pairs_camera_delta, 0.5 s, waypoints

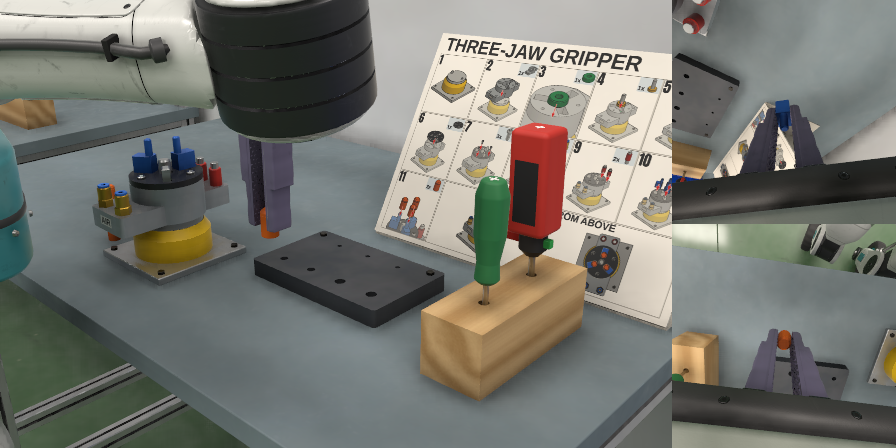R -65 -10 740, 2 93 36, -70 -24 67, 17. L -62 -174 1075, 42 85 32, 6 -38 92, 17. Base. Camera 414, -3 -93 -37

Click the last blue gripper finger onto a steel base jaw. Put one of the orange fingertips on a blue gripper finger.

R: position x=-4 y=-38 z=+21 rotation rx=+0.0 ry=+0.0 rz=-0.1 grip=-16 | L: position x=-53 y=-3 z=-57 rotation rx=+1.3 ry=+30.2 rz=+12.6 grip=-17 | base forward=+0 left=+0 turn_left=+0.0
